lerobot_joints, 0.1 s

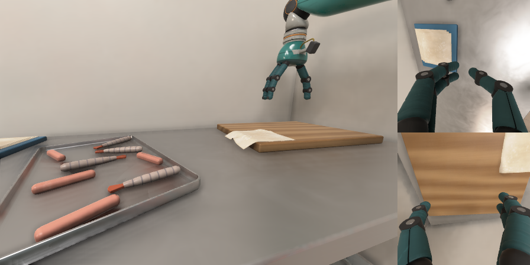R joints 117 83 -81 66 102 -98 -73, 579 -452 971, 0 0 -100, 10 99 0, 126, tips 0 -73 145, 12 72 147, -12 72 147. L joints 106 102 -65 124 95 -80 49, 476 324 962, 31 0 -95, -95 1 -31, 17, tips 0 18 145, 12 -17 147, -12 -17 146. Torso joints 380. Base. Head -18 12. Camera 184 -29 957, 93 -30 -21, -31 -95 0
{"right_j1.pos": 117.4, "right_j2.pos": 82.5, "right_j3.pos": -80.9, "right_j4.pos": 66.4, "right_j5.pos": 101.9, "right_j6.pos": -97.6, "right_j7.pos": -73.3, "right_grip.pos": 100, "right_thumb_x.pos": 0.0, "right_thumb_y.pos": -73.3, "right_thumb_z.pos": 145.4, "right_index_x.pos": 11.5, "right_index_y.pos": 72.0, "right_index_z.pos": 146.8, "right_middle_x.pos": -11.5, "right_middle_y.pos": 72.0, "right_middle_z.pos": 146.8, "left_j1.pos": 106.4, "left_j2.pos": 102.0, "left_j3.pos": -64.9, "left_j4.pos": 123.9, "left_j5.pos": 95.1, "left_j6.pos": -80.0, "left_j7.pos": 49.5, "left_grip.pos": 14, "left_thumb_x.pos": 0.0, "left_thumb_y.pos": 17.8, "left_thumb_z.pos": 145.1, "left_index_x.pos": 11.5, "left_index_y.pos": -16.6, "left_index_z.pos": 146.6, "left_middle_x.pos": -11.5, "left_middle_y.pos": -16.5, "left_middle_z.pos": 146.2, "t1.pos": 380.3, "forward.pos": 0.0, "left.pos": 0.0, "turn_left.pos": 0.0, "pan.pos": -17.9, "tilt.pos": 12.0}

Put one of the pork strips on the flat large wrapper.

{"right_j1.pos": 117.5, "right_j2.pos": 83.7, "right_j3.pos": -79.9, "right_j4.pos": 73.4, "right_j5.pos": 102.3, "right_j6.pos": -97.1, "right_j7.pos": -64.8, "right_grip.pos": 84, "right_thumb_x.pos": 0.0, "right_thumb_y.pos": -60.3, "right_thumb_z.pos": 145.5, "right_index_x.pos": 11.5, "right_index_y.pos": 60.1, "right_index_z.pos": 146.8, "right_middle_x.pos": -11.5, "right_middle_y.pos": 60.1, "right_middle_z.pos": 146.8, "left_j1.pos": 106.4, "left_j2.pos": 102.0, "left_j3.pos": -64.9, "left_j4.pos": 123.9, "left_j5.pos": 95.1, "left_j6.pos": -80.0, "left_j7.pos": 49.4, "left_grip.pos": 14, "left_thumb_x.pos": 0.0, "left_thumb_y.pos": 18.0, "left_thumb_z.pos": 145.0, "left_index_x.pos": 11.5, "left_index_y.pos": -17.7, "left_index_z.pos": 146.4, "left_middle_x.pos": -11.5, "left_middle_y.pos": -16.6, "left_middle_z.pos": 146.3, "t1.pos": 380.3, "forward.pos": 0.1, "left.pos": -0.1, "turn_left.pos": 0.0, "pan.pos": -17.9, "tilt.pos": 12.0}
